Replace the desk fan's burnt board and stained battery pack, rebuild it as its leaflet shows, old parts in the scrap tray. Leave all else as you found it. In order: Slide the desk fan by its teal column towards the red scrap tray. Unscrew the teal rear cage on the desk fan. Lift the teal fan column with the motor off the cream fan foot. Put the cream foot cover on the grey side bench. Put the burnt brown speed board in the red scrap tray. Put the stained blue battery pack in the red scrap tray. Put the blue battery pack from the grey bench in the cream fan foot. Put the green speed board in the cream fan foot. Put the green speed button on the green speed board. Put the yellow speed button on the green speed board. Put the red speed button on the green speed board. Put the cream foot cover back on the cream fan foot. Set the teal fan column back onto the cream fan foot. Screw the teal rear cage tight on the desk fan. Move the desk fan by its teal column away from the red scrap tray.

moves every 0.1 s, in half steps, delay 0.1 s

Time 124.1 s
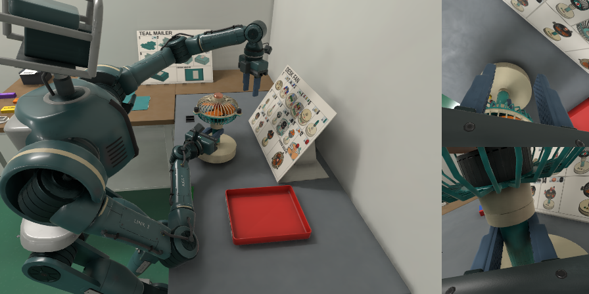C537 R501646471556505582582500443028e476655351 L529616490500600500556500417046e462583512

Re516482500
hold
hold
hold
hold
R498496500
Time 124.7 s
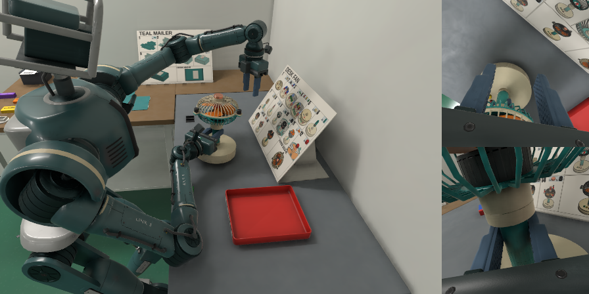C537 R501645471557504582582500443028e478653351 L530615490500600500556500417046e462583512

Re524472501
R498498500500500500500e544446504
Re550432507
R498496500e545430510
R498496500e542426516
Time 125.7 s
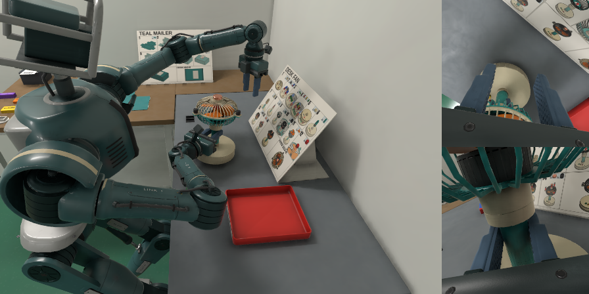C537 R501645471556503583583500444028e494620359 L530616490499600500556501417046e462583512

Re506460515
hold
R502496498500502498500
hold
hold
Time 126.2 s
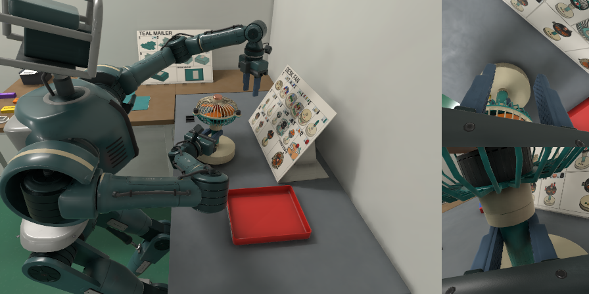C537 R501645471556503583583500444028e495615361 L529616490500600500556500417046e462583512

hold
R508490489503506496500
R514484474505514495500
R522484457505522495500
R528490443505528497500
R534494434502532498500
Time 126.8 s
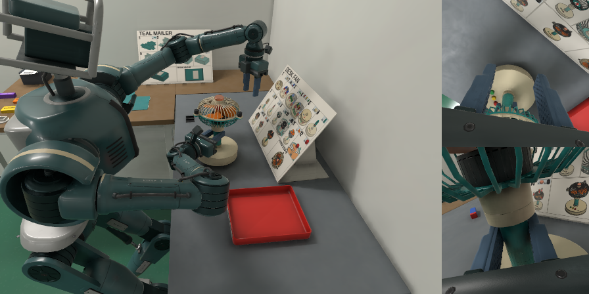C537 R504644464566501575575499434028e495617357 L529616490500600500556500417046e462583512

R534496430502534500500
R534494432500534498500e501508482
R531496436500532498500e500506486
R526500445500526498500e500508486
R518506460502520498500e497516492
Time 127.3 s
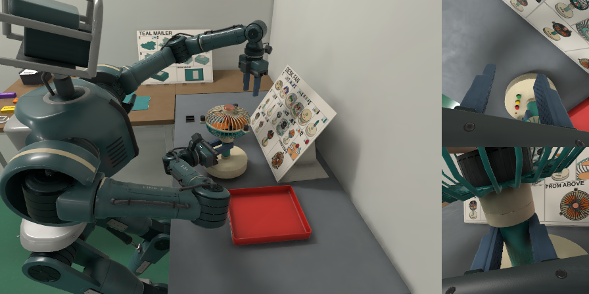C537 R513644446586501552552499414028e495620352 L530615490500600500556500417046e462583512

R509510479e496514497
R503514494502504498500e498508502
R500516500
R502520500
hold
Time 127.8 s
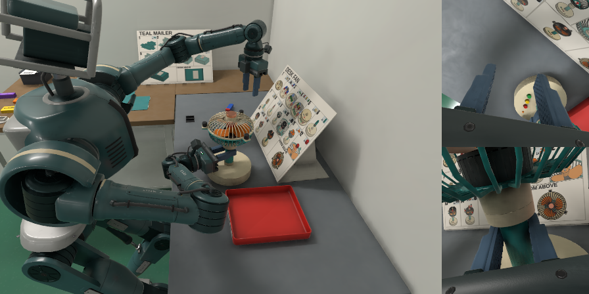C537 R514646442589497546546498411028e495622353 L529615490500600500556500417046e462583512

hold
R504514499501492506500
R504510501501484506500 L502500500
R504508501501474506500
R502508502499466506500
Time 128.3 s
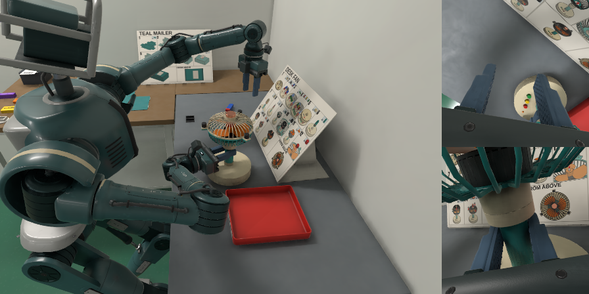C537 R514646442585497552552499415028e496620348 L529615490500600500556500417046e462583512

R502508502499464506500
R500508502499466504500
R500506502499468504500
R500508500497472506519
R500508498497484506500
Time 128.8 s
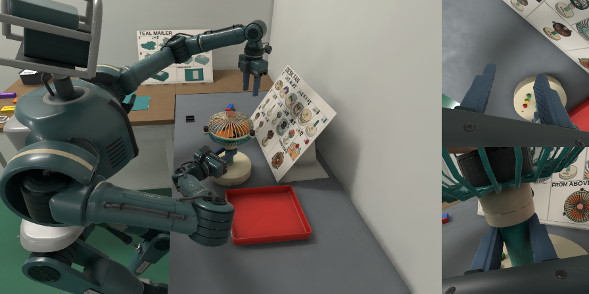C537 R513646443565498576576499435028e497613337 L529615490500600500556500417046e462583512

hold
R498508500
R498506498 L500498500
R488504484e499498492 L500480498
R478502471e499496482 L499460494e501474490
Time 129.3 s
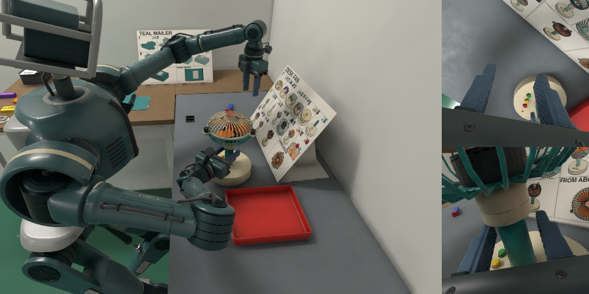C537 R513647443561500579579500439047e497612335 L529615490499600500556501417046e462583512

R463498458500508500500e497504481 L491444481e496454485
R454496455500518500500 L481438461e492444483
R451494463500530500500 L472452440e488446484
R456490472500536500500 L467472421e490460488
R466492481498530500500 L464488414
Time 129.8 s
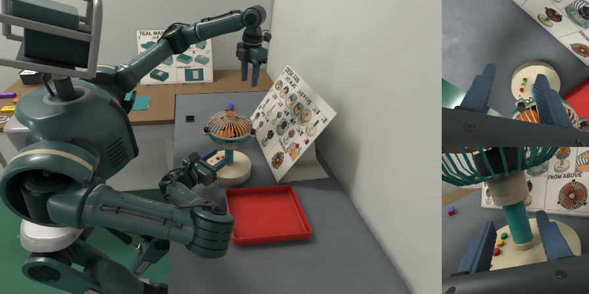C537 R502646433573500568568500427047e496618336 L525602480500600500556500417046e460570508

R478496487498522500500 L462494412
R489498494500512500500 L462496410
R494500499 L462494410
R500500500 L462494412e510480475
L464494414
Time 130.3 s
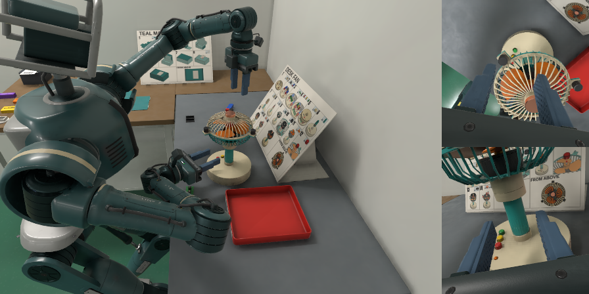C537 R498645431582500558558500418047e495623341 L515600456500600500556500417046e462567504

L467496421
R500500500 L472496429
L479498449
L485498466
L492500485
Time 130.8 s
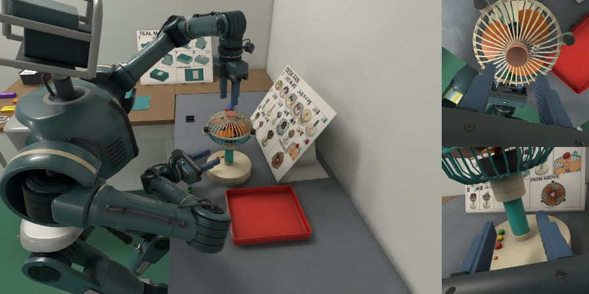C537 R498645431581500558558500419047e495623341 L507599438500600500556500417046e465563497

hold
L500500500
hold
L498500500500500500460
L490504503500500498460
L477510507500500498460
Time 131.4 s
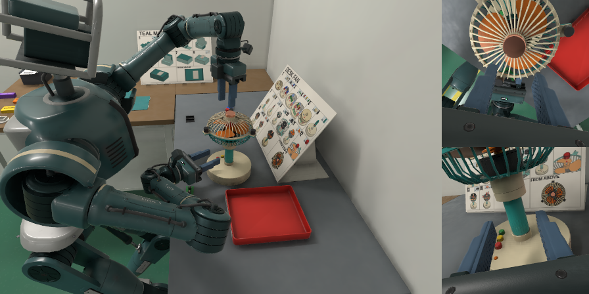C537 R498645431581500558558500419047e495623341 L505599437500600500556500417033e465563497

L464516511500500500467
L456520512
L447524515e473504535
L443528516
L443538516
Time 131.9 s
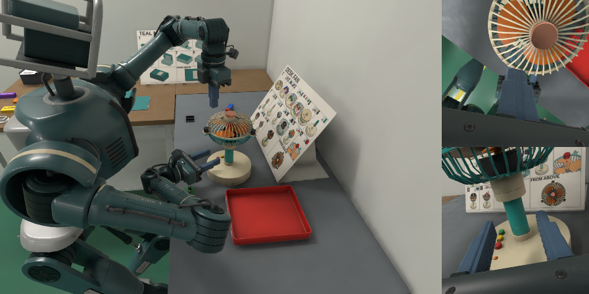C537 R498645431581500558558500419047e495623341 L493605441501600500556500417000e459565506

L452546513
L468556510
L483562506
L494556501
L499546494
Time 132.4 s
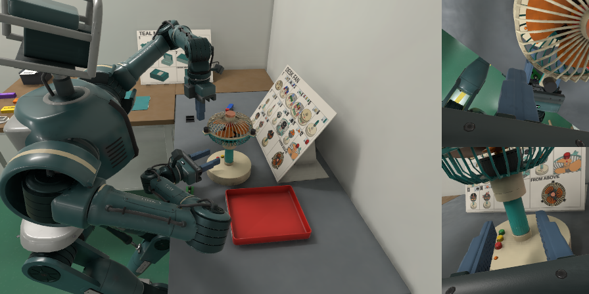C537 R498645431581500558558500419047e495623341 L486619443500600500556500417000e457571512

L504526468
L513510439e539482453
L532500420
L548498416
L565500422
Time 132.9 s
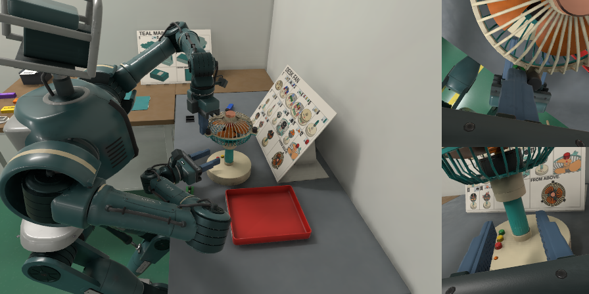C537 R498645431581500558558500419047e495623341 L492623428500600501556501417000e468569498

L578500434
L591500458
L600500482
L601500512e518512470
L598500536e510512485
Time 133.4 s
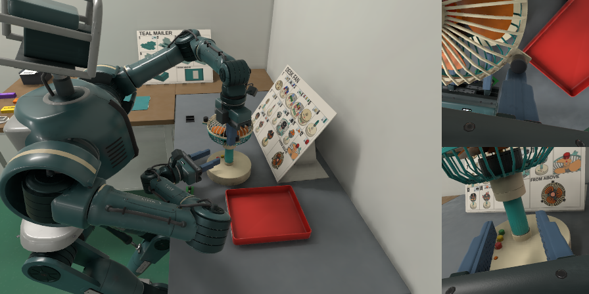C537 R498645431581500558558500419047e495623341 L515623418499600500556501417000e477572483

L587500557e504510499
L577500569
L559498585
L535500596
L506500602
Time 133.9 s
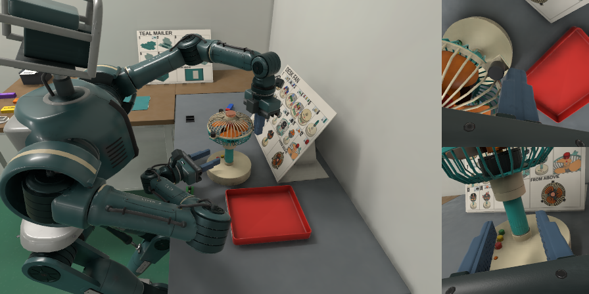C537 R498645431581500558558500419047e495623341 L533623440500600500556500417000e477575487

L482500600
L461500591e450500580
L444498583500500500500e440498580
L426498568e435498578
L412500552
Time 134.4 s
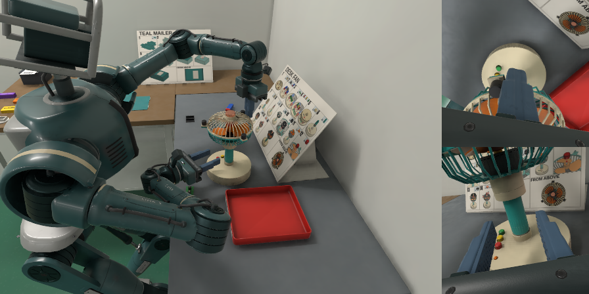C537 R498645431581500558558500419047e495623341 L522623461501600500556500417000e464576508

L403500527
L399500502
L401498474
L407498455
L420498436e497480494
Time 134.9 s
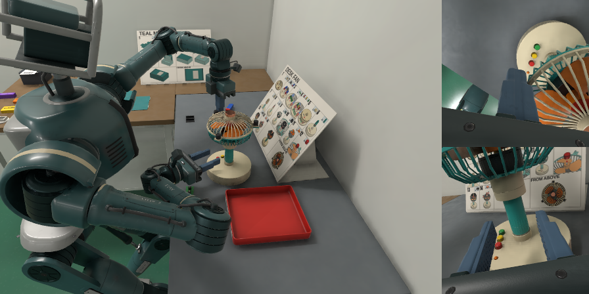C537 R498645431581500558558500419047e495623341 L496623460501600500556500417000e451577519

L433498420
L455500407
L477500408
L491500438
L497500475
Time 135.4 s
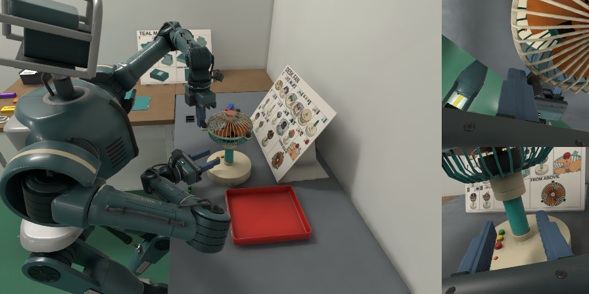C537 R498645430581500558558500419047e495623341 L486622439500600501556500417000e459570509

hold
hold
L517500462
L537500424e552480431
L555500411
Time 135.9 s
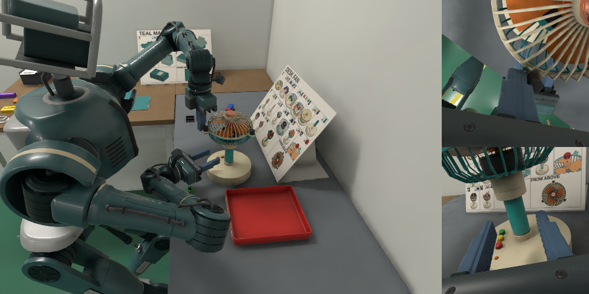C537 R498645431581500558558500419047e495623341 L491622429500600500556500417000e465569502

L566500420
L581500441
L594500461
L601500488
L601500514e518514470
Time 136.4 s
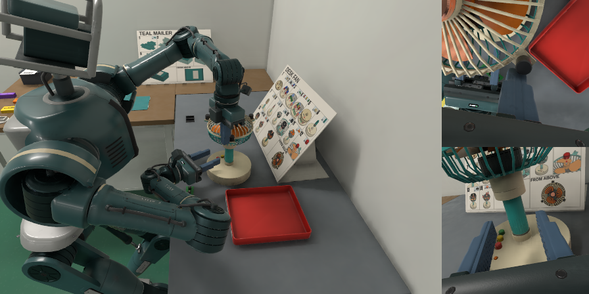C537 R498645431581500558558500419047e495623341 L511622418499600500556501417000e476570484

L595500540e510512485
L587500557e506514497
L572500575e500514514
L554500588
L530500599
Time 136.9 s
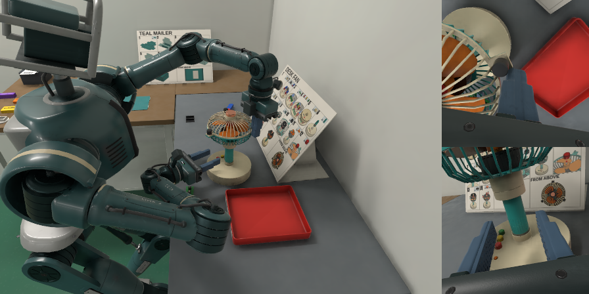C537 R498645431581500558558500419047e495623341 L532622433499600500556500417000e477574484

L506500600
L478498596
L455498591e448498582
L438498580e438496582
L426500568e435500576
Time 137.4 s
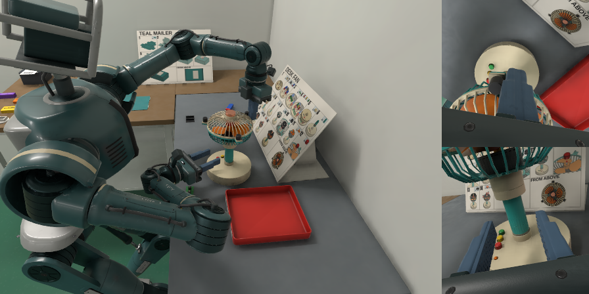C537 R498645431581500558558500419047e495622341 L525622458501600500556500417000e466575504

L410500548
L402500525
L398498496
L401498470
L412500449e481486507
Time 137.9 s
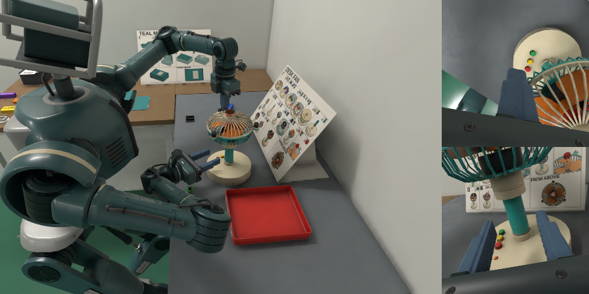C537 R498645431581500558558500419047e495623341 L500622462501600500556500417000e451576518

L420500434
L437500418
L459498407
L486500401
L510500398
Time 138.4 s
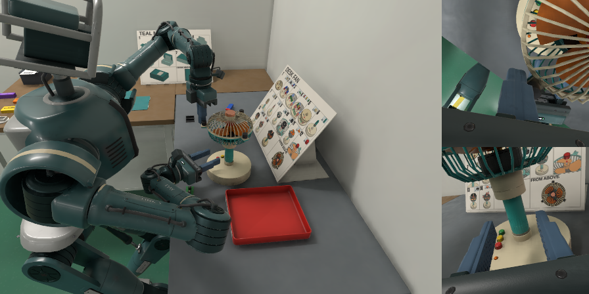C537 R498645431581500558558500419047e495623341 L486622441500600500556500417000e458570510

L536500404e562476416
L555500411e556482415
L571500427
L585502443
L595500469
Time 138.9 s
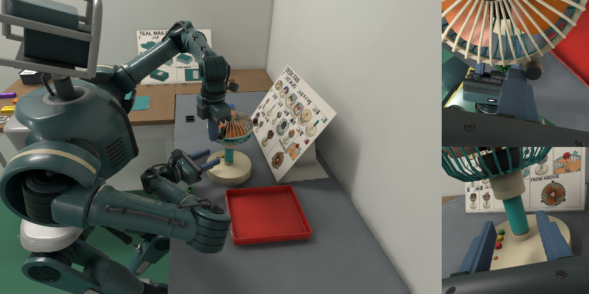C537 R498645431581500558558500419047e495623341 L501622419499600500556501417000e473567488

L600500492
L600500520
L595500542e512514488
L584500562e504510503
L570500575
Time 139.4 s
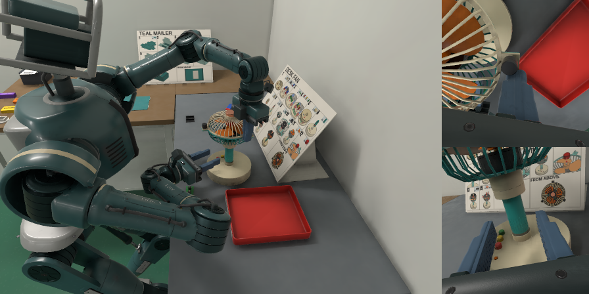C537 R498645431581500558558500419047e495622341 L526622425499600500556500417000e477572482

L550500590
L530500591
L512500560
L505500523
hold
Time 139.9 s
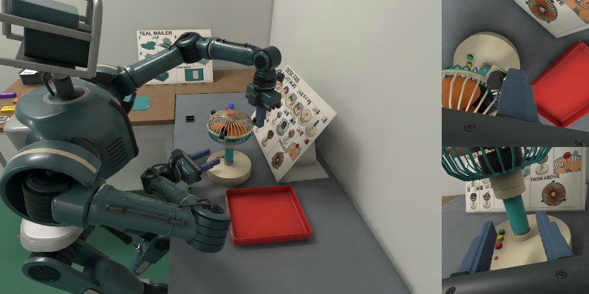C537 R498645431581500558558500419047e495623341 L534622442500600500556500417000e476574489

hold
L484500540
L467498578e458496569
L450498594e444496583
L438498582e438500582
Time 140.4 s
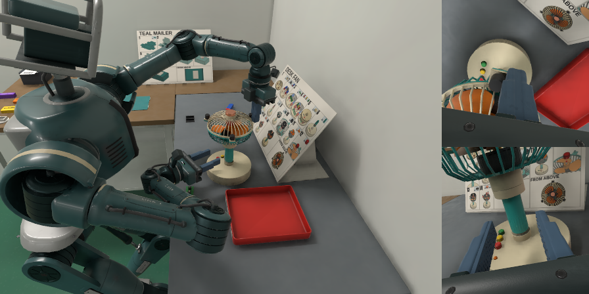C537 R498645431581500558558500419047e495623341 L528622455500600500556500417000e469574500

L423500562e435502576
L409500544
L400500518
L400498494
L403500468
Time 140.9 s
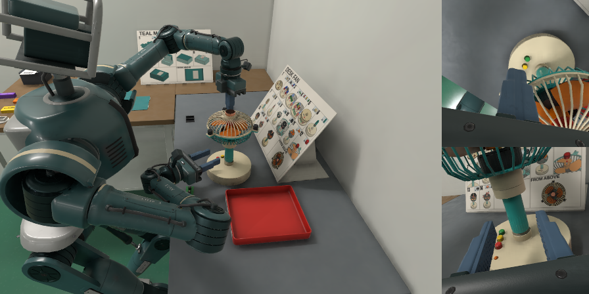C537 R498645431581500558558500419047e495623341 L504622464501600500556500417000e452575517

L412498447
L425498429e504478488
L441500417e522468471
L465500406
L488500397
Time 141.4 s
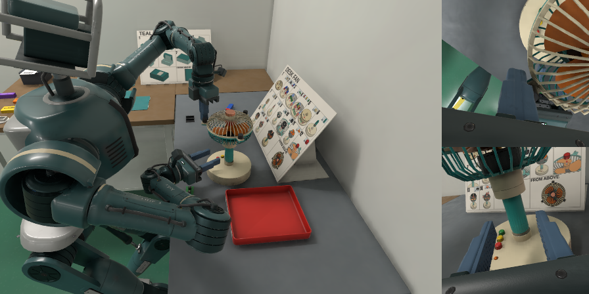C537 R498645431581500558558500419047e495622341 L487622445501600500556500417000e455570513

L516500399
L539500409
L558500417e554488417
L571500427
L586500446
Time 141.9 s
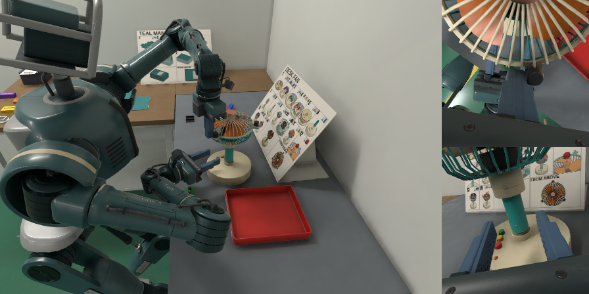C537 R498645431581500558558500419047e495623341 L497622422500600500556501417000e470566491

L597500469
L601500500
L600500524e517516476
L593500545e512514490
L582500562e506516503
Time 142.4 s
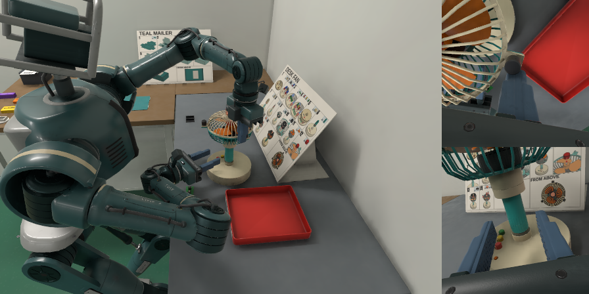C537 R498645431581500558558500419047e495623341 L523622422499600500556500417000e477570481

L567500580e499514520
L548500592e491512535
L520500600e480508554
L496500602e468506568
L470498597e457502579
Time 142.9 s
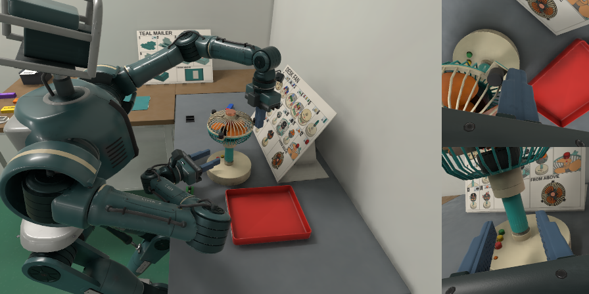C537 R498645431581500558558500419047e495623341 L532622446500600500556500417000e474573492

L451498588e446500581
L433500575
L418500563
L408498539
L401498514
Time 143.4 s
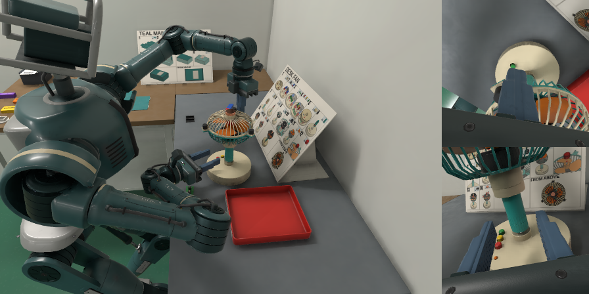C537 R498645431581500558558500419047e495623341 L514622464501600500556499417000e457574513

L401500486e451496535
L406500463
L415498444
L425498433
L445500432
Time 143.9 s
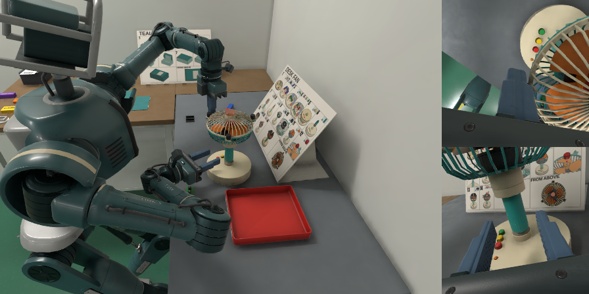C537 R498645431581500558558500419047e495623341 L491621454501600500556500417000e450572517

L468500441
L487500464
hold
hold
L500500500
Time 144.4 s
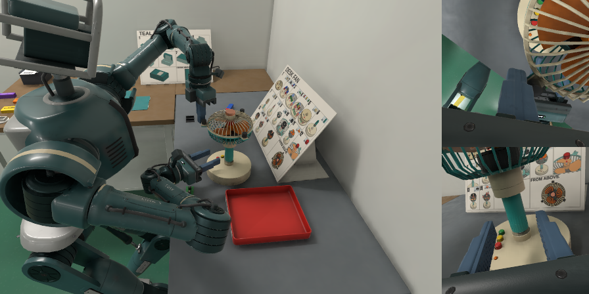C537 R498645431581500558558500419047e495623341 L486621446500600500556500417000e454570514

L500498500
L497486506
R502500502500502500496 L496472512e483486506
R512500512500504498500 L497460510
R525500526499508496500 L499450504
R539500538499512496500 L502438502500498500500
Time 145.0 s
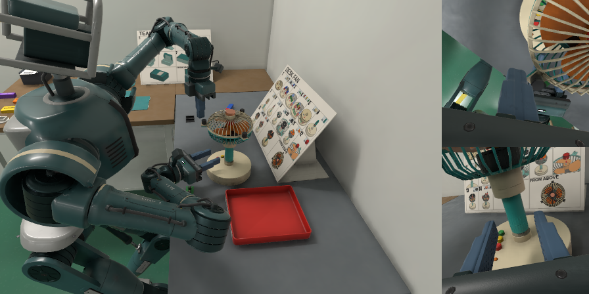C537 R500645432583499556556499417043e495623344 L485615448500600500556500417000e451567514

R548500543498512498500 L507434505500494500540
R549500537 L532454517500474500540
R542500528500502500500 L559482528502452500540
R533500521 L577504539502432500533e509496491
R524502516500500500460 L585516544500422500500e512498490
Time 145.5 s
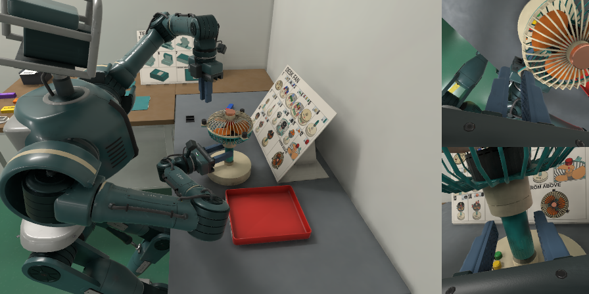C537 R511645441586498551551497414043e495623349 L494604452500600500575500434024e452564512

R513500508500500500460 L587518545500418498500
R506500503500500500462 L585520544500416498500
L583520544502416498500
L581520544502418498500
L583520542500418498500e530502472
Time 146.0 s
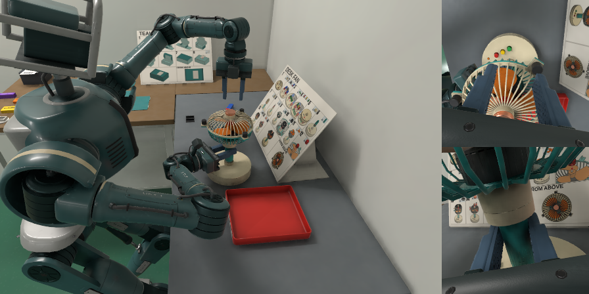C537 R514645443586498550550497414028e495623350 L516608464499600500600501503043e458565507

L583518542500418498500e533502466
L583518544502418498500e540508461
L585520544502420498500e545514456
L577518539500432498500
L564516531500444498500
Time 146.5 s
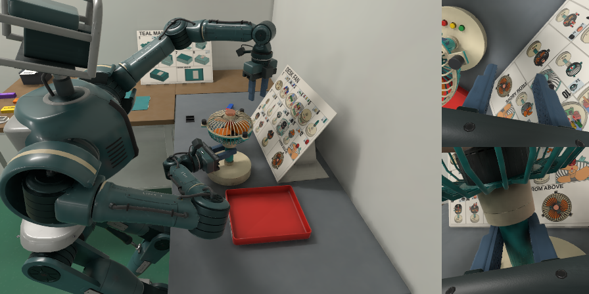C537 R514645443586498550550497414028e495623350 L538613475499600500572500570043e468568496

L547512523500462498500
L532508515500476498500
L517504508500488498500
hold
hold
